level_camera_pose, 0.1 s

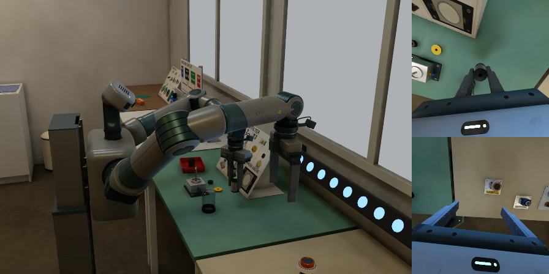R 233 552 1181, 0 100 0, 23 0 -97, 128. L 128 777 1696, 1 100 0, 74 -1 -67, 36. Base. Camera 890, 0 31 95, 100 0 0
R558638545500600500523500403128 L532694674501600500574499433036 B500500500

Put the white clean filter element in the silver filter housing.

L519689687500600500574500433026
